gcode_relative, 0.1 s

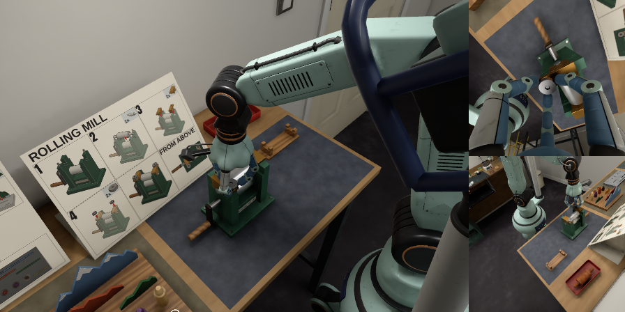R 359 102 178, 0 1 -100, 34 -94 -1, 32, tips 0 -24 146, 22 11 146, -20 13 146. Base. Camera 47 519 820, 40 -56 -73, -81 -59 0

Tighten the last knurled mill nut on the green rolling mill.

G91 G1 X0.0 Y0.0 Z0.0 A0.0 B0.0 C0.0 S44.9
